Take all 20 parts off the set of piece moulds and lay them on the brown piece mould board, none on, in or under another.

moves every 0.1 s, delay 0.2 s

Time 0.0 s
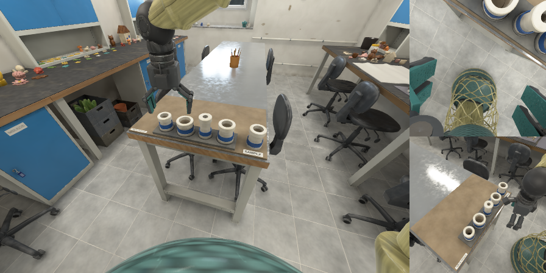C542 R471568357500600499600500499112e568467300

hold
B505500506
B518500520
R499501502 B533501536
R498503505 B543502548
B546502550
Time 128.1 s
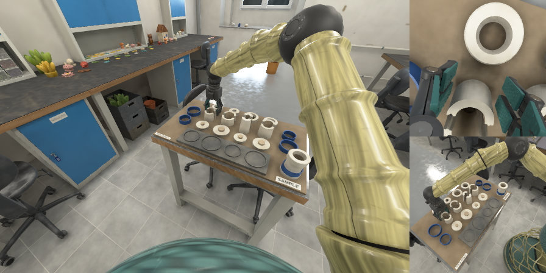C542 R512625447500600500588500453070e558515347

R500487499e503494497
R499474499e504489494
R498461496e502482490
R496453492500500500540e501476485
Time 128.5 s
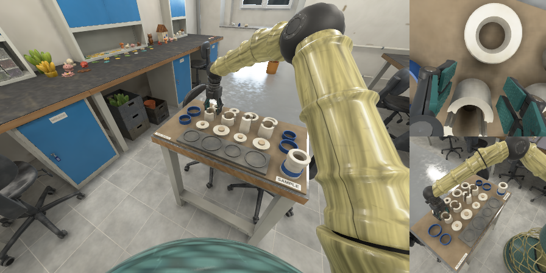C542 R512619446500600500588500453070e558513346

R492450485500500500540e501471481
R489452479500500500539e500469479
R487456476e500470478
R486462475e499473479
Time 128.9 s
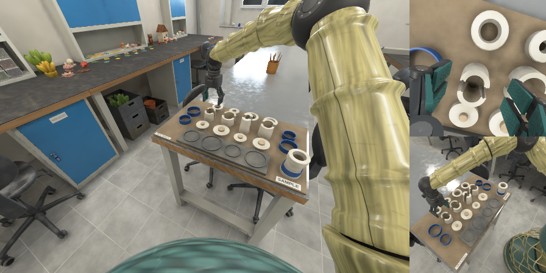C542 R510601442500600500589501453104e559500338

R489470479e499479483
R492479485e499486488
R496489493
R499497498
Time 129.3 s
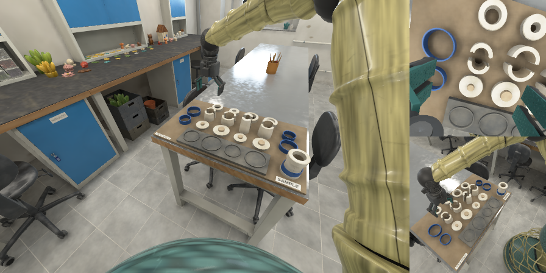C542 R505586432500600501589501453112e559490330

hold
hold
hold
hold
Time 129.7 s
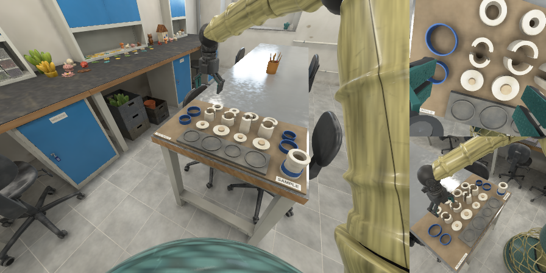C542 R504584431500600500588500453112e559490329

hold
hold
hold
hold
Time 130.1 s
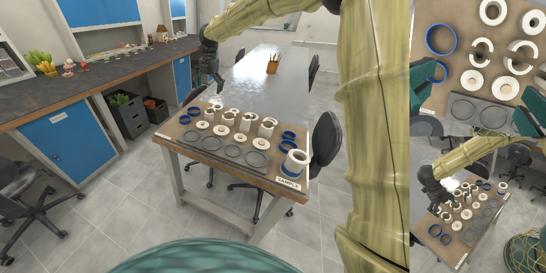C542 R504584431500600500589500453112e559490329

hold
hold
hold
hold
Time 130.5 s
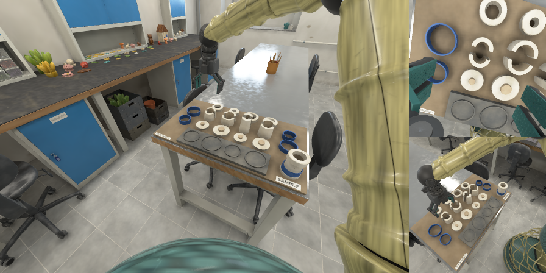C542 R504584431500600500589500453112e559490329

done
